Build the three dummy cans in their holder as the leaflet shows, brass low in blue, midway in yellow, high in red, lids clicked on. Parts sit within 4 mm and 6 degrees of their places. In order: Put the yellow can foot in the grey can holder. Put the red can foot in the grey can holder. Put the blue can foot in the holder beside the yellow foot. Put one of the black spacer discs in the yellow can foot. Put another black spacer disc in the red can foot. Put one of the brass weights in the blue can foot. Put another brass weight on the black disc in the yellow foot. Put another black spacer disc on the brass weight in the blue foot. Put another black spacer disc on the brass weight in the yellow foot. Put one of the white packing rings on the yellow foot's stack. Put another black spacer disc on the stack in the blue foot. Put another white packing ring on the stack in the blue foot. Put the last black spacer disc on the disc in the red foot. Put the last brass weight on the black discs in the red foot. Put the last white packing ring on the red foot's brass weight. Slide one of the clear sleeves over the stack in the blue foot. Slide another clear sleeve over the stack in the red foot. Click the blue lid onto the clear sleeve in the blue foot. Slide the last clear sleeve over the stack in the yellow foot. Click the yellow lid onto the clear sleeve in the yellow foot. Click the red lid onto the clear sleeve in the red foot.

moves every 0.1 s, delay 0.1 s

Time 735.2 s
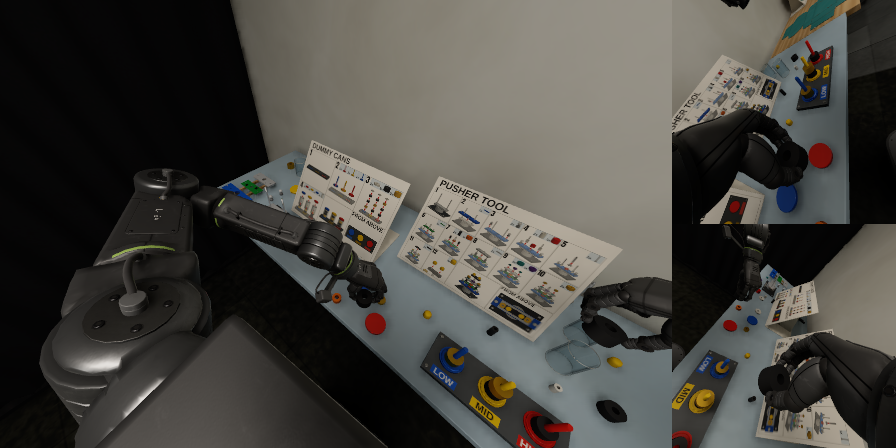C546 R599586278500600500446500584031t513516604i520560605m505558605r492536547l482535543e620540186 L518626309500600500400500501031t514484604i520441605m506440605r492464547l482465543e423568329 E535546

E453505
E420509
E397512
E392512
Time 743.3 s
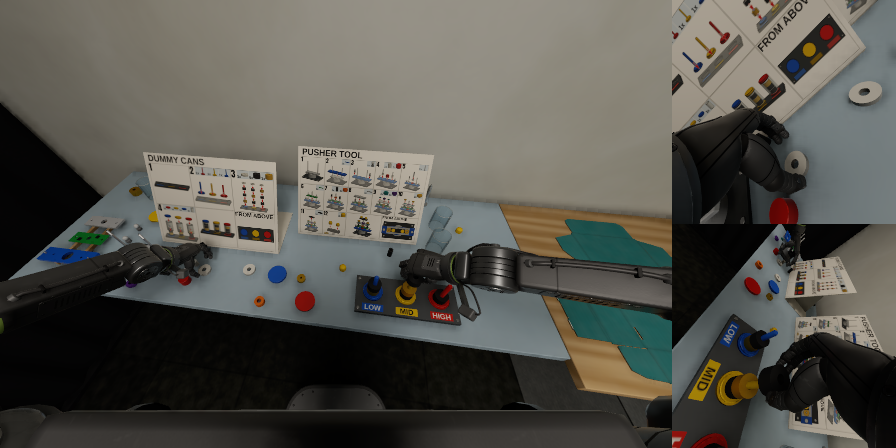C550 R551631314512597523411500546031t512516604i520560605m505559606r492536547l482535543e625557261 L397655335501600500487500401052t513493605i520428605m506429605r492466555l482467550e375567254 E500550

L499501499500500501500
hold
hold
hold
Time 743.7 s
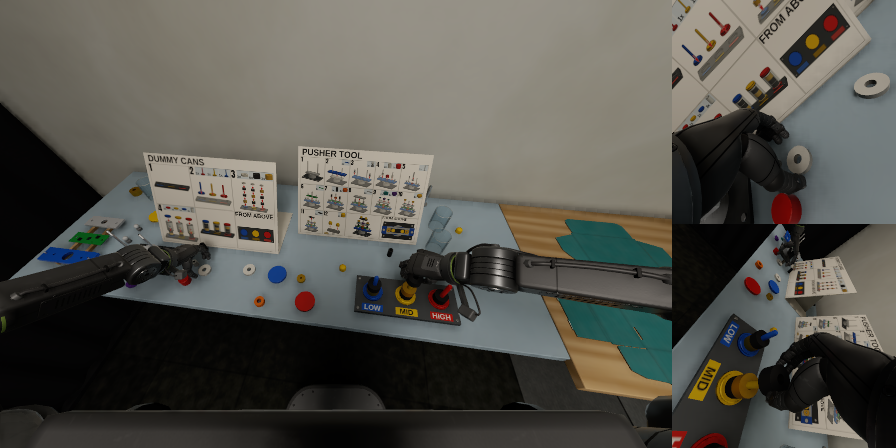C550 R551631314512597523411500546031t512516604i520560605m505559606r492536547l482535543e625557261 L395656336500600500487500401052t513493605i520428605m506429605r492466555l482467550e375567255 E500550

hold
R501500499
L502499500
hold
L501499499
R501499499
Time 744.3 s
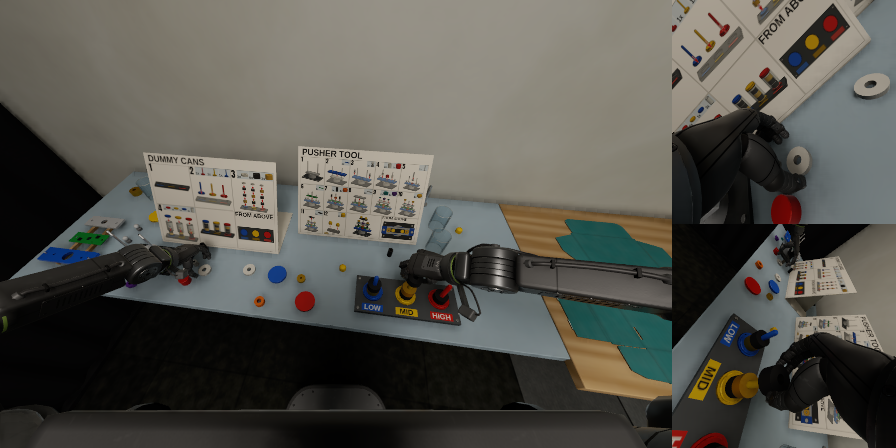C550 R551631314512597523411500546031t512516604i520560605m505559606r492536547l482535543e625557261 L396656336500600500487500401052t513493605i520428605m506429605r492466555l482467550e376568255 E500550

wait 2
R501502501 L501506499t500495500i500505500m500505500
R501505502 L501512499
R501510501 L501515499i500505500m500505500
R500514500 L500513499t500496500i500505500m500505500
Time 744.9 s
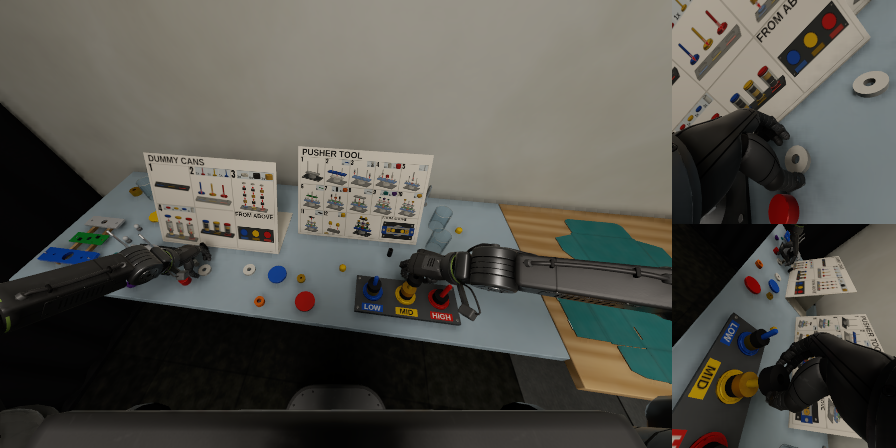C550 R551632314512597523411500546031t512516604i520560605m505559606r492536547l482535543e625557261 L396658336500600500487500401045t513490605i520432605m506432605r492466555l482467550e376569256 E500550

R500521499 L500508499t500496500i500505500m500505500
R500526499 L500504499t500496500i500505500m500505500
R501524499 L500501499t500496500i500505500m500505500
R500517499 Lt500495500i500505500m500505500
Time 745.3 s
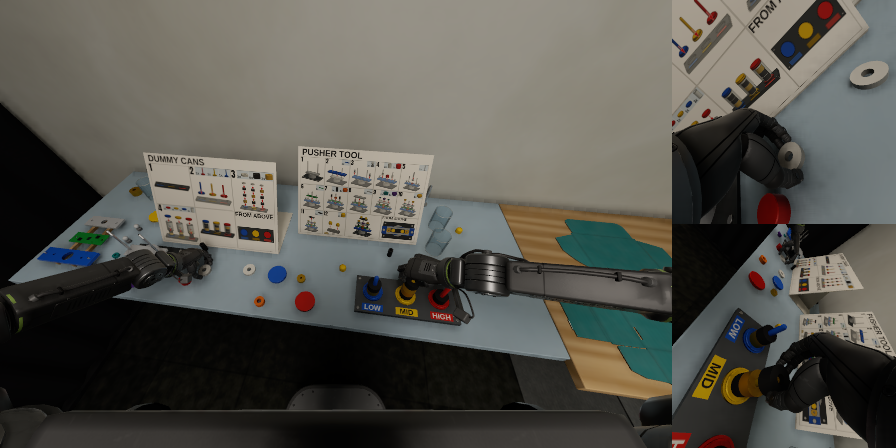C550 R551639314512597522411500546031t512516604i520560605m505559606r492536547l482535543e624560263 L396661336500600500487500401036t513486605i520438605m506438605r492466555l482467550e377570257 E500550

R500509499 Lt500500499i500506500m499500500
Lt500496499i499502499m500502499
Lt501489498i499504498m500504498r500500498l500500499
Rt502516497i498491498m500493498 Lt501483497i499506498m500507498l500500498
